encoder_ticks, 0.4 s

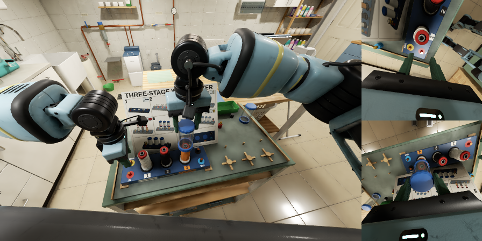R joints 117 14 -83 99 -80 98 -108, 412 0 1106, 0 0 -100, -25 97 0, 55. L joints 115 52 -96 133 93 -87 13, 343 197 1015, 0 0 -100, -93 -37 0, 42. Torso joints 473. Base. Head 3 45. Camera 150 4 1395, 71 4 -71, 5 -100 0
3375,2204,1106,3174,1140,3159,821,55,3357,2640,955,3566,3107,1062,2192,42,473,0,0,2048,2082,2559

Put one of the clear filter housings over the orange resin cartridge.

3315,2209,1061,3203,1074,3109,833,46,3357,2640,955,3566,3107,1062,2192,42,472,0,0,2048,2082,2559
